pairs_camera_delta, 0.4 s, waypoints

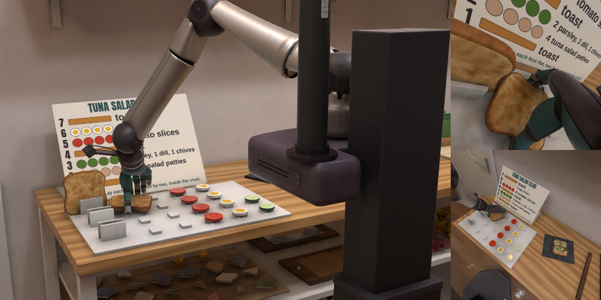R -253 142 1521, 1 97 25, -5 -25 97, 96, tips 17 -16 120, 21 107 122, 4 107 123, -12 124 111, -29 119 90. Base. Camera 529, -1 -97 -24

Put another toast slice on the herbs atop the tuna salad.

position x=+3 y=-21 z=-6 rotation rx=+0.0 ry=+0.6 rz=+0.4 grip=-3 thumb thumb_x=-1 thumb_y=+9 thumb_z=+3 index index_x=+0 index_y=-5 index_z=+2 middle middle_x=+0 middle_y=-4 middle_z=+1 ring ring_x=+0 ring_y=+1 ring_z=-1 little little_x=+0 little_y=+0 little_z=+0 | base forward=+0 left=+0 turn_left=+0.0
